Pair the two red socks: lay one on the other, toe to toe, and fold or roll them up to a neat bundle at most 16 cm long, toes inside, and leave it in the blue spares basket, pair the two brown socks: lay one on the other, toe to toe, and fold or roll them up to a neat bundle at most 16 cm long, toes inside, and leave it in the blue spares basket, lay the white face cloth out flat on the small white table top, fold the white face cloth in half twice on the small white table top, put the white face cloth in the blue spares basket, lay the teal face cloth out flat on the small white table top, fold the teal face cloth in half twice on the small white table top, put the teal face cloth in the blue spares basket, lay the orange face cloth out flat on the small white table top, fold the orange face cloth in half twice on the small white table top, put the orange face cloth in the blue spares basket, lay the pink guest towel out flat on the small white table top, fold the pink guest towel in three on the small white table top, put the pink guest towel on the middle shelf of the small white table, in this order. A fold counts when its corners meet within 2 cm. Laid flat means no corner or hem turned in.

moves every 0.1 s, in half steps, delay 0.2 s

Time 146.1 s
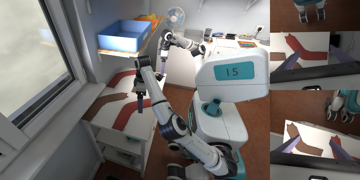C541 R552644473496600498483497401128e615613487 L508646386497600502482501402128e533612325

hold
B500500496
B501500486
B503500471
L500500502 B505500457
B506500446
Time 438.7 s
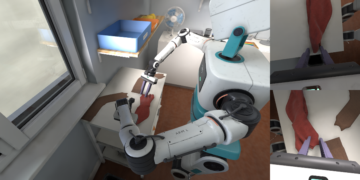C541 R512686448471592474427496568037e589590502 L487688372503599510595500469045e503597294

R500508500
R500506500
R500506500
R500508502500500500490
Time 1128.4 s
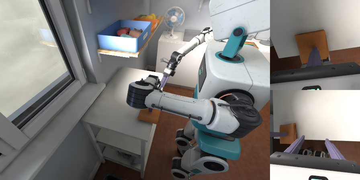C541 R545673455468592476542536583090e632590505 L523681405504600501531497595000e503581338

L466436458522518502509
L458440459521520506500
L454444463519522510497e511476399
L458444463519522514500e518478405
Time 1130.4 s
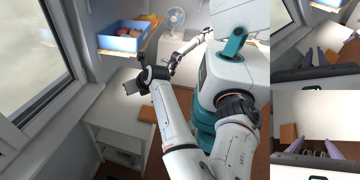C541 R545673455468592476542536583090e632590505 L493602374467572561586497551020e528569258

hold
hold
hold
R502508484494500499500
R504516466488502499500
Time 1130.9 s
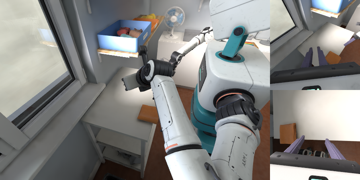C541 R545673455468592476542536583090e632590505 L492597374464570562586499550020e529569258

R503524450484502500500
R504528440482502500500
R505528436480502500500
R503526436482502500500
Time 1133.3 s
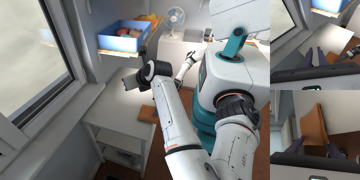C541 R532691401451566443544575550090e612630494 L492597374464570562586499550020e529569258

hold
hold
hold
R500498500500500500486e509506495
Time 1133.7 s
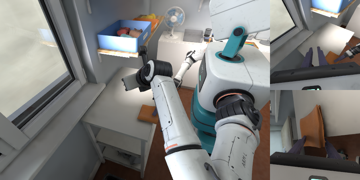C541 R532691401451566443544575550076e611629494 L492597374464570562586499550020e529569258

R504496502
R506492505500500500490
R505490507500500500486
R507490507500500500490
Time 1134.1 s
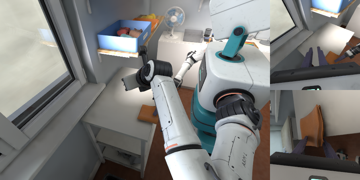C541 R532690402452566443544575550053e613630494 L492597374464570562586499550020e529569258

R509490507500500502490
R509492507500500500490
R507494507500500500490
R507496507500500500490
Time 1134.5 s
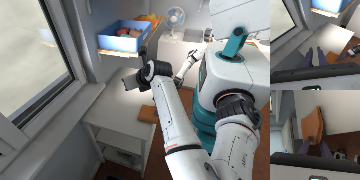C541 R534688403451566443544575550032e615628495 L492597374464570562586499550020e529569258

R509498507500500500490
R509502507500500500490
R507504507500500500491
R507506507e514502500
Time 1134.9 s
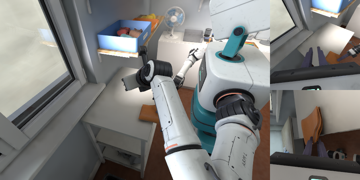C541 R536687405451566443544575550014e617626497 L492597374464570562586499550020e529569258

hold
R502502502
R500502502500500500496
hold
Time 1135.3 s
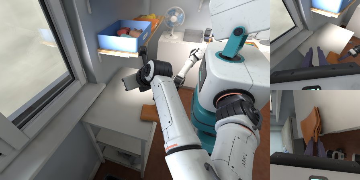C541 R537688406451566443544575550013e619626497 L492597374464570562586499550020e529569258

hold
R500502500500502498490
hold
R500502500500500500495
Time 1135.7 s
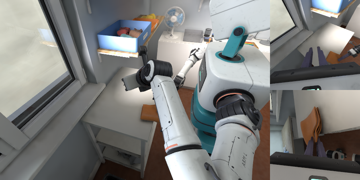C541 R537688406451566443543575550010e619625497 L492597374464570562586499550020e529569258

R500502500500500500495
R500502502500500500495
hold
hold
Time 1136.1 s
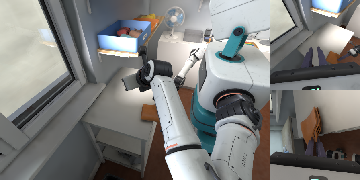C541 R537688406451566443543575550010e619626497 L492597374464570562586499550020e529569258

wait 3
R494480499502502498500
R488454499
R478430500500502500500
R470418501496500504500e476468516
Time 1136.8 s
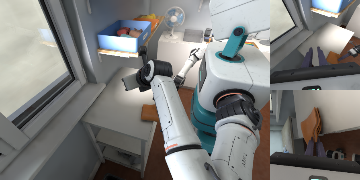C541 R537687406451566444544575550010e619625497 L492597375464570562586499550020e529569258

R465412504496500504500
R463414508496500504500
R459416510496502504500
R454418513495506506500
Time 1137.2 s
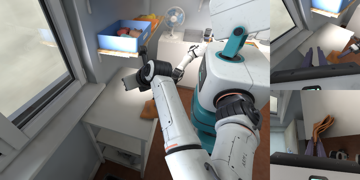C541 R531670407450565443544576549010e614619500 L492597375464570562586499550020e529569258

R454420517495510506500
R453422523493512505500e483474506
R451424523493512505500e481474506
R450426521493514507500e481482504
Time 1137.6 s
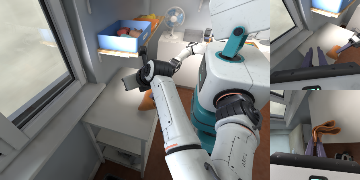C541 R521652410446562444543578545010e610614502 L492597374464570562586499550020e529569258

R450426521495516508500e476486501
R451424521495516508500
R458420520493516507500
R462418518493516507500
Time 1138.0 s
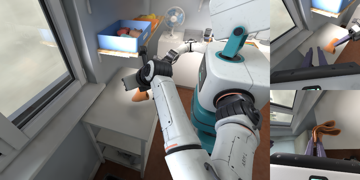C541 R510633416436557448544582537010e603609502 L492597374464570562586499550020e529569258

R459418522495518508500
R457418524495520510500e466480494
R459416522495520510500e464476494
R462414518495520510500e457478489
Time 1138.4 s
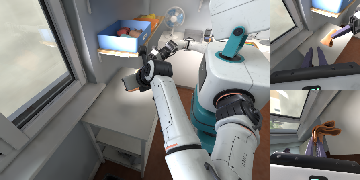C541 R502617420429553454544585529010e598606502 L492597375464570562586499550020e529569258

R464414516495522510500e453478487
R468414517495522512500e455476485
R470412521495522513500e461472486
R469412523495522513500
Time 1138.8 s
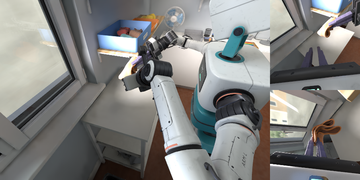C541 R494599424419547464542588520010e589601500 L492597375464570562586499550020e529569258

R470410521497522514500
R472408519496520516500
R474408521496520518500e468464482
R475412527496522520500e474462483
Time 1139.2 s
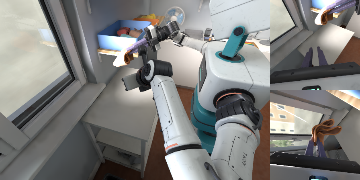C541 R488580428410538477536593511010e579594497 L492597375464570562586499550020e529569258

R478412532498524520500
R484414535498524520500
R485422545500526520500
R488432557500528520500
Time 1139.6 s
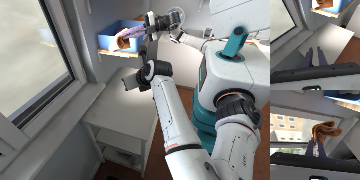C541 R483560434404525491525597504010e573586493 L492597375464570562586499550020e529568258

R498452572500524516500
R509472585501522512500e530500521
R516484594501518510500e547504531
R518488594501516508500
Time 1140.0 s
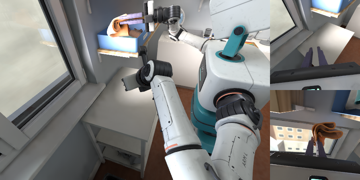C541 R482546446401513510513599501010e571582492 L491597374464570562586499550020e529568257

R518494592501514506500
R519500588502512504500
R521508587502512504500
R521516583500510504500e565516527
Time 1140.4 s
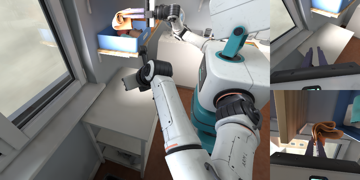C541 R486543466403507522508600500010e582584498 L492597375464570562586499550020e529569258

R519514568500506502500
R517508552500504502500
R509504529
hold
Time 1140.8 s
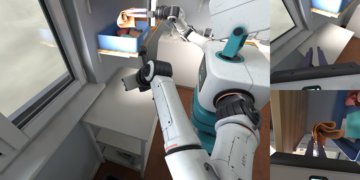C541 R491546483404506529506600500010e595588504 L492597375464570562586499550020e529569258

hold
hold
hold
hold
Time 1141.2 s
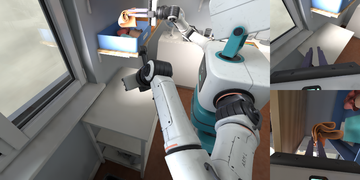C541 R492546487405505530506600500010e598588505 L492597374464570562586499550020e529569258

hold
hold
hold
hold
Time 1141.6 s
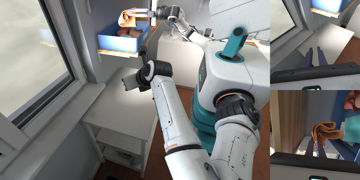C541 R492546487405505530506600500010e598588505 L492597375464570562586499550020e529569258

hold
hold
R493508507
R484516516
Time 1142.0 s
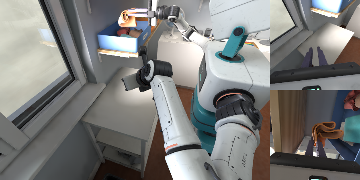C541 R492546487405505530506600500010e598588505 L492597375464570562586499550020e529569258

R477524528
R474524535
R472522537500500498500
R472520539
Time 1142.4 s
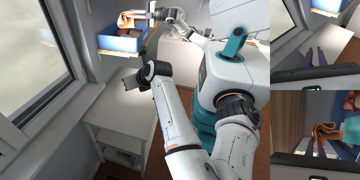C541 R489550490405505530506600500010e599590505 L492597374464570562586499550020e529569258

R471520541498500496500
R471518545497500492500
R473516543497500492500e496488500
R475518544497500494500e496488500
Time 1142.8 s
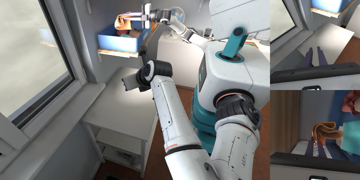C541 R482554499405508530508600500010e599592505 L492597374464570562586499550020e529569258

R473518543497500492500e486496497 Le502498498
R469522543495500487500
R475530542494500481500
R486536535492500477500
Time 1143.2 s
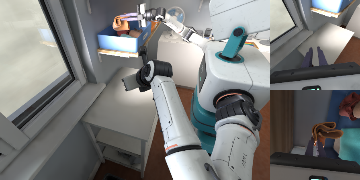C541 R476558509406515529515599497010e598591504 L492597374464570562586499550020e529569258

R505534513491500475500
R519532490491502475500
R531530473492504477500
R536528466492506479500
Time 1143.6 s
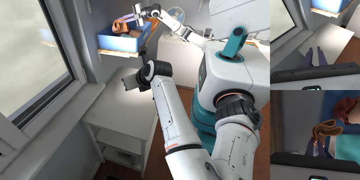C541 R474566516410534527533594491010e593588503 L492597375464570562586499550020e529568258

R527522473494510481500
R514516479496510485500
R505508488497506492500
R502502496
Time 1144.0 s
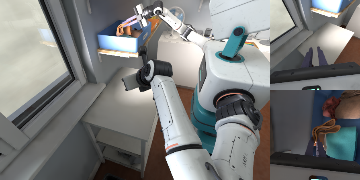C541 R480571510416546529544589485010e592586503 L492597375464570562586499550020e529568258

hold
hold
R500500500500500498500
hold
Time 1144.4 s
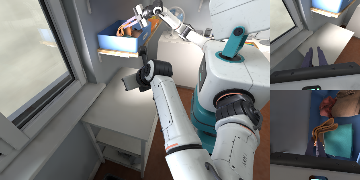C541 R481571508419549531546587483010e591585502 L492597375464570562586499550020e529568258

hold
hold
R503506492497504494500
R508514481493510487500
R513520471492516483500
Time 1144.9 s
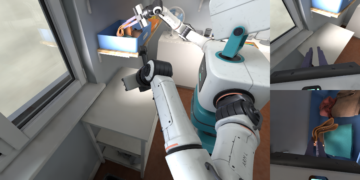C541 R481572508419550531547586483010e590585502 L492597375464570562586499550020e529568258

R514526465490520481500
R512528463490522479500
R510530463490524479500
R508532465490522483500
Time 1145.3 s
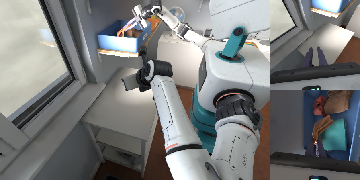C541 R483575502428560536554580473010e584582499 L492597374464570562586499550020e529568258

R505534470489520487500
R504530480493516491500
R501522488495510493500
R501512494
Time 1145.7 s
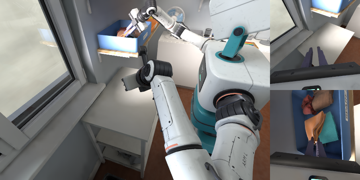C541 R484582494443571541557570458010e574580494 L492597374464570562586499550020e529568258

hold
hold
hold
R500502500500500500514
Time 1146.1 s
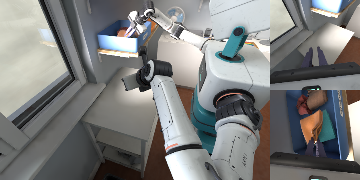C541 R485585493447573542557568454010e572580492 L492597375464570562586499550020e529568258

hold
R500500500
hold
hold
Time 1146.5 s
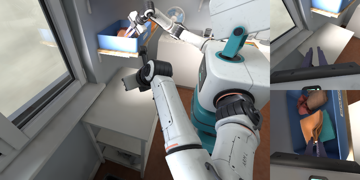C541 R485585493446573542557568455023e572580492 L492597375464570562586499550020e529568258

hold
hold
R499500492496496496500
R500498482493490491500
R503492476495480493500
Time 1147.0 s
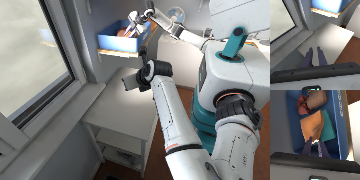C541 R485585493447574542558568454024e572580492 L492597375464570562586499550020e529568258

R505484476498472500500
R508478483502472504500
R509474487503474508500e528498519
R507470491507478513500e534500522
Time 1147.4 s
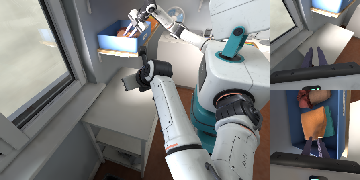C541 R485583488443576531566565463024e573579493 L492597374464570562586499550020e529568258

R508466497508482519500
R508466501508486523500
R510470503508488523500
R508476505508492519500
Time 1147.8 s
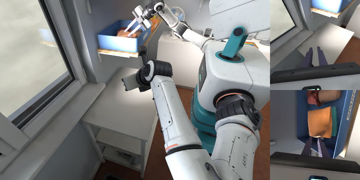C541 R487576487431567525563574477024e580580497 L492597374464570562586499550020e529568258

R506482505504494515500
R504492502
R502498500502500502500
hold
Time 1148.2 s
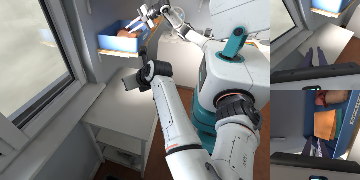C541 R489571488421557524554583484024e588583501 L492597374464570562586499550020e529568258

R500500500500500500500
R498500500
R492494497501500506500
R485486492505500513500
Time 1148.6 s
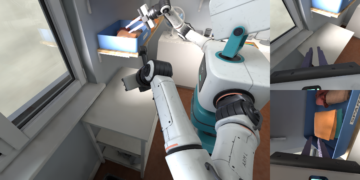C541 R489571488421556524554583484024e588583501 L492597374464570562586499550020e529568258

R477480491506500519500
R471478491508500523500
R475482493506500519500
R483486492504500515500
